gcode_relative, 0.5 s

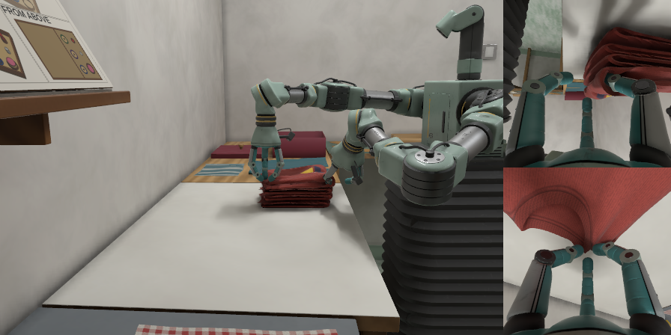R 617 63 94, 2 2 -100, -5 100 2, 16, tips 0 -15 146, 16 9 146, -12 8 145. L 403 48 90, 16 -69 -71, 77 53 -35, 49, tips 0 33 146, 28 -16 147, -28 -16 147. Base. Camera 591 1302 368, 5 -98 -20, -100 -5 -2

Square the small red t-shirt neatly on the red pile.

T1 G91 G1 X-1.4 Y-0.4 Z0.8 A0.0 B0.0 C0.0 S30.4
T1 M100 (middle) 1.8 -0.7 0.0
T2 G91 G1 X0.0 Y0.0 Z0.0 A0.0 B0.0 C0.0 S50.6
